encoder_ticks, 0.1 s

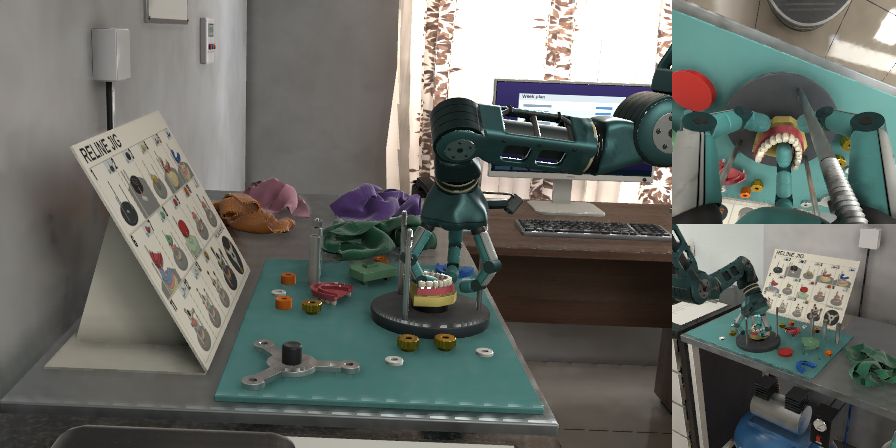R joints 11 23 73 -39 -107 -79, 466 -145 51, 0 0 -100, 51 86 0, 36, tips 0 -26 136, 22 13 136, -23 13 136. Torso joints 844. Base. Camera 984 862 400, -32 -92 -23, -95 32 3
2177,2311,2879,1602,832,1149,36,0,-26,136,22,13,136,-23,13,136,844,0,0,2048

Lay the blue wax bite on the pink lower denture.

2177,2311,2888,1600,826,1144,36,0,-26,137,22,13,137,-23,13,136,844,0,0,2048
